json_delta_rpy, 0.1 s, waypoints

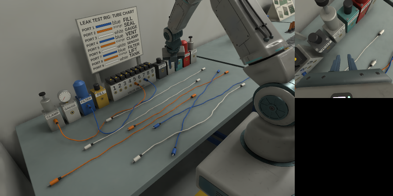R 637 -209 940, 31 -29 -90, -69 -73 -1, 23. Base. Camera -41 506 1353, 68 -51 -52, -65 -75 -12

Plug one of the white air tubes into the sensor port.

{"arm": {"position": {"x": -20.7, "y": -85.3, "z": 2.9}, "rotation": {"roll": -0.2, "pitch": 0.1, "yaw": -23.4}}}
